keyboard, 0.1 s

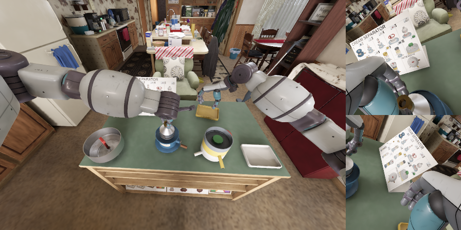R 211 447 547, 0 100 0, -77 0 64, 62, tips 21 17 153, 29 99 154, 6 99 154. L -32 481 423, 1 100 0, 31 0 -95, 25, tips 23 -33 153, 31 -80 155, 6 -78 154. Base. Head 0 45. Camera 1457, 0 71 71, 100 0 0

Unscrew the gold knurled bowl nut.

L> q4 x15
